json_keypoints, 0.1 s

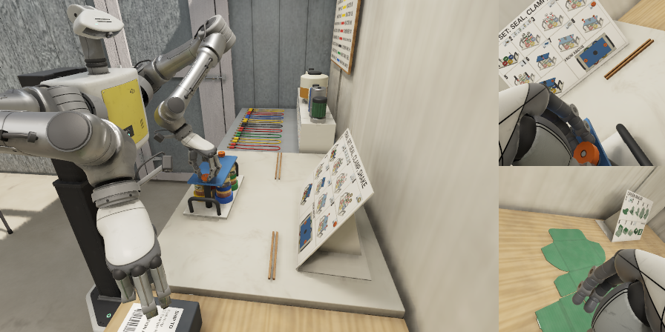R 487 -601 219, 0 0 -100, 57 -82 0, 40, tips 14 23 134, 26 79 135, 7 78 135, -11 44 71. L 416 -98 141, 0 2 -100, -100 7 0, 19, tips 16 -32 134, 27 -67 135, 6 -68 135, -11 -45 61. Base. Camera 686 -865 583, -13 88 -46, 99 14 -2
{"right": {"points": [486.8, -601.3, 338.7, 469.6, -576.4, 218.8, 503.8, -625.3, 218.6], "thumb": [14.0, 22.6, 134.0], "index": [26.1, 78.6, 135.4], "middle": [6.6, 78.5, 134.9], "ring": [-11.2, 43.7, 71.2]}, "left": {"points": [415.5, -99.6, 260.5, 396.5, -96.3, 140.5, 435.5, -99.1, 140.6], "thumb": [15.6, -32.4, 133.7], "index": [26.8, -67.0, 135.2], "middle": [5.9, -68.5, 134.9], "ring": [-10.8, -45.2, 60.9]}, "base": [0.0, 0.0, 0.000]}

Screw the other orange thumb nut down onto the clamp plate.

{"right": {"points": [486.9, -601.1, 338.7, 469.6, -576.1, 218.8, 504.0, -625.4, 218.6], "thumb": [13.7, 22.7, 134.0], "index": [26.1, 78.7, 135.5], "ring": [-11.2, 43.8, 70.6]}, "left": {"points": [415.1, -96.4, 260.8, 405.8, -89.5, 140.7, 426.4, -102.1, 140.9], "thumb": [20.5, -72.6, 114.8], "index": [22.4, -45.8, 126.3], "middle": [5.5, -47.7, 125.0], "ring": [-10.7, -45.4, 60.6]}, "base": [0.1, 0.0, 0.000]}
